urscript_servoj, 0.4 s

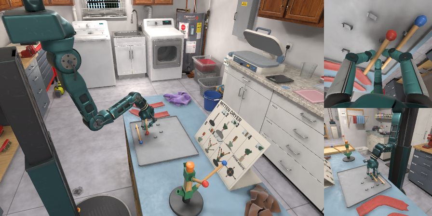R joints -12 6 100 -17 -71 -142, 470 69 60, 1 12 -99, -92 38 3, 19, tips 0 -15 152, 17 10 152, -16 9 153. Torso joints 806. Base. Camera 7 -872 834, 45 73 -52, 85 -52 1
servoj([-0.2102, 0.0970, 1.7472, -0.2998, -1.2400, -2.4850])
rq_move(222)
set_thumb([0.000, -0.015, 0.152])
set_index([0.017, 0.010, 0.152])
set_middle([-0.016, 0.009, 0.153])
set_torso([0.806])
set_base([0.000, 0.000, 0.0000])

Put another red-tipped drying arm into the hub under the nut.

servoj([-0.0144, 0.0782, 1.8142, -0.1137, -1.2632, -2.4123])
rq_move(248)
set_thumb([0.000, -0.004, 0.151])
set_index([0.016, 0.010, 0.151])
set_middle([-0.015, 0.009, 0.153])
set_base([0.000, 0.000, 0.0004])
